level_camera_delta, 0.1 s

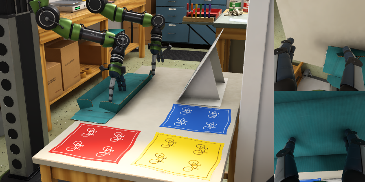R -102 605 1674, 0 100 1, 32 -1 95, 126, tips 0 -76 145, 12 74 147, -12 74 146. L 103 572 2011, 7 97 21, -31 22 -92, 126, tips 0 75 145, 12 -74 147, -12 -74 147. Base. Camera 621, 0 34 94, 100 1 0

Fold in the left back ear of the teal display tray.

R499506500500500500492t500504502i500499501m500497501 L473493501500500500500t500499500m500501500 B500500500
